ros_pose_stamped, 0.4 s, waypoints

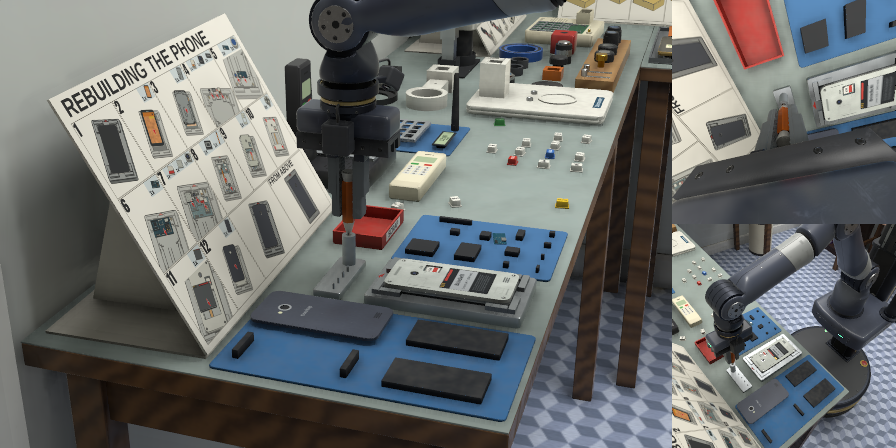R 628 -2 80, 0 0 -100, -100 1 0, 15. Base. Camera 253 1055 537, 32 -86 -39, -94 -34 -2
pose: {position: {x: 0.6276, y: -0.0020, z: 0.0805}, orientation: {x: -0.704, y: 0.710, z: -0.002, w: 0.001}}
gripper: {position: 0.0148}
base: {forward: 0.0000, left: 0.0000, turn_left: 0.000}

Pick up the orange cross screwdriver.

pose: {position: {x: 0.6278, y: -0.0018, z: 0.0905}, orientation: {x: -0.704, y: 0.710, z: -0.002, w: 0.001}}
gripper: {position: 0.0000}
base: {forward: 0.0000, left: -0.0002, turn_left: 0.000}
